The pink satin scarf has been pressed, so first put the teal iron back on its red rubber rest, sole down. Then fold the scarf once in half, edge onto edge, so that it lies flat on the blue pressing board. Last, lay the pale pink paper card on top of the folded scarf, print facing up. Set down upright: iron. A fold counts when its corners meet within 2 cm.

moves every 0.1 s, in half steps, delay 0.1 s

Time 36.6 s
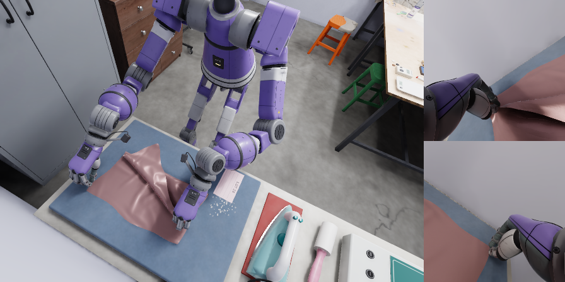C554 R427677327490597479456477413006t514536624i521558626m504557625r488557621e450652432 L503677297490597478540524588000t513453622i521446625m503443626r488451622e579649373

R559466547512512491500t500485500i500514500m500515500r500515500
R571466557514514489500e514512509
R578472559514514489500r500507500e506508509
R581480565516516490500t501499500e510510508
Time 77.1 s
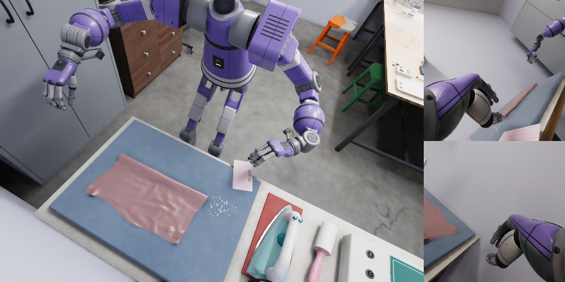C554 R402642378492591459482458411022t515528624i521565625m504566625r488566622e416622493 L567665350427560467555580523027t515474624i521433626m504432625r487433621e630643439

L538550547486482530500e412556557
L528552537490488522500e431542531
L517552525493494514500e450532506
L506554509497498507500e461530490
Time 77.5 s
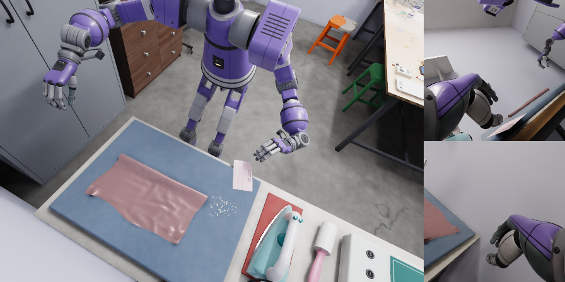C554 R402642378492591459482458411022t515528624i521565625m504566625r488566622e416622493 L575674359422540452535591521030t515476624i521431626m504431625r487430621e613654452

L498556500e470526482
L490538492
L483518489
L479506486
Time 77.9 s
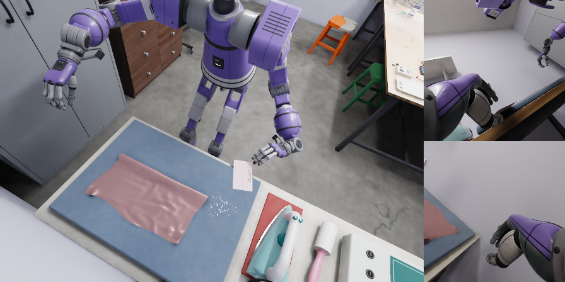C554 R402642378492591459482458411022t515528624i521565625m504566625r488566622e416622493 L575684360421537451531593519030t515476624i521431626m504431625r487430621e606659448

L477500486
L476500485
L479500486
L477500486
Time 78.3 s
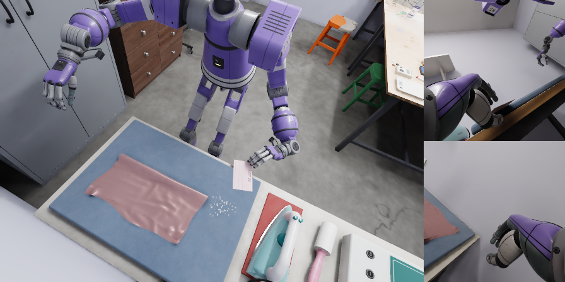C554 R402642378492591459482458411022t515528624i521565625m504566625r488566622e416622493 L571685357421537451532593520030t515476624i521431626m504431625r487430621e605660447

L479498486
L486500491
hold
hold
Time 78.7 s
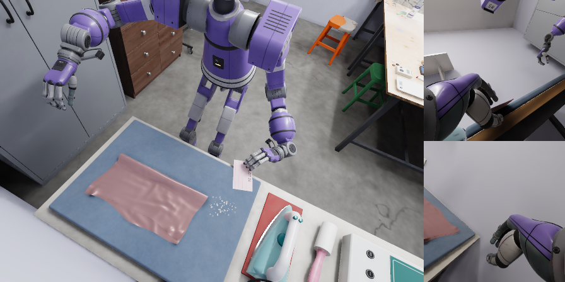C554 R402642378492591459482458411022t515528624i521565625m504566625r488566622e416622493 L566684355421538451532593520030t515476624i521431626m504431625r487430621e603662446

Lt500498500i500503500m500502500r500501500
Lt500495500i500506500m500505500r500504500
Li500506500
Lt500496500i500506500m500505500r500504500
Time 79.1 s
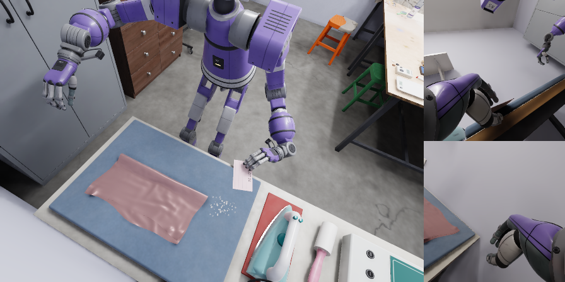C554 R402642378492591459482458411022t515528624i521565625m504566625r488566622e416622493 L566685355421538451532593520023t515473624i521435626m504434625r487433621e603662446

Lt500497500i500506500m500505500r500504500
Lt500497500i500506500m500505500r500504500
Lt500497500i500507499m500505500r500504500
Lt500496500i500507499m500505500r500504500
